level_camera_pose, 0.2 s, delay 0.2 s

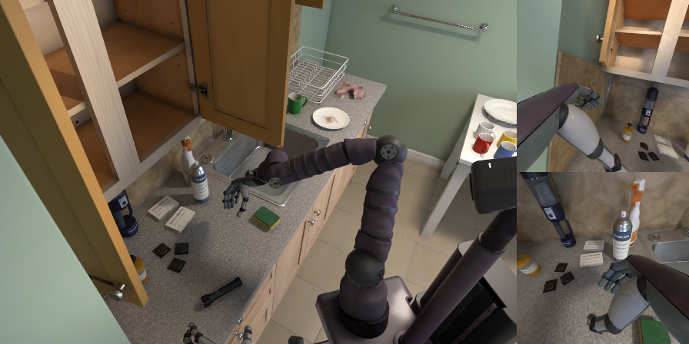R -79 1029 847, -32 78 -54, -65 23 72, 54, tips 14 8 139, 21 76 141, 4 77 141, -12 77 136, -28 80 121. L -74 826 328, -36 53 77, 91 38 15, 114, tips 15 24 137, 21 -109 141, 4 -109 140, -13 -110 136, -28 -111 118. Camera 2095, 1 70 71, 100 -1 0
R480757462468578446435523572054t500500500i500500500m500500500r500500500l500500500 L482706332464553577591538515114t500500500i500500500m500500500r500500500l500500500

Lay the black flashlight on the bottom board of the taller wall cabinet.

R471768451477584451438526574055t501499500r500501500 L477721341468554578590543508114
